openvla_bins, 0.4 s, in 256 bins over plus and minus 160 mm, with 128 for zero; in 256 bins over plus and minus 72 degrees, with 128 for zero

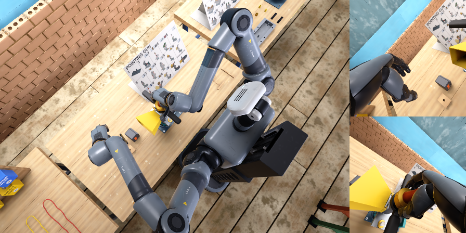R -67 -60 1040, -1 30 95, -69 -69 21, 52, tips 16 11 124, 27 80 125, 6 80 125, -13 40 67. L -303 95 984, 0 29 96, 51 82 -25, 53, tips 16 -12 124, 27 -81 125, 6 -81 125, -13 -40 66. Base. Camera 1302, 0 -29 -96

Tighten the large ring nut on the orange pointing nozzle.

128 127 129 128 152 207 92 129 136 126 127 123 127 128 124 127 128 128 125 128 128 128 128 128 128 141 128 128 128 128 128 128 128 128 128 128 128 128 128 128 128
